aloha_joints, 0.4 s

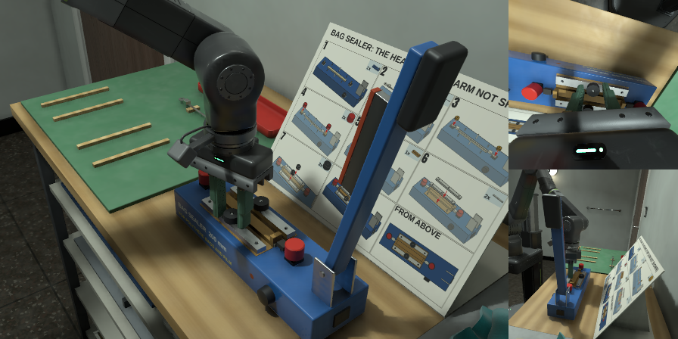R joints -74 46 78 0 56 -38, 273 506 79, -1 0 -100, -93 -37 0, 34. Torso joints 472. Base. Camera 816 198 571, -70 45 -55, 53 85 1
[-1.288, 0.800, 1.368, 0.008, 0.971, -0.669, 0.31, 0.472, 0.000, 0.000, 0.000]

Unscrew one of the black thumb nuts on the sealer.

[-1.289, 0.800, 1.371, 0.005, 0.967, 0.181, 0.31, 0.472, 0.000, 0.000, 0.000]
